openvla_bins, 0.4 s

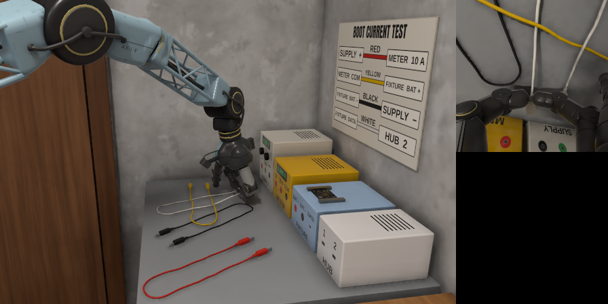R 40 117 1142, 18 88 43, -48 -30 82, 4, tips 0 -16 159, 30 106 171, 0 11 160, -30 102 174. Camera 1261, 0 -96 -28

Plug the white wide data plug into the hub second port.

128 123 127 128 128 128 0 128 128 128 128 126 129 128 128 128 128 128 129
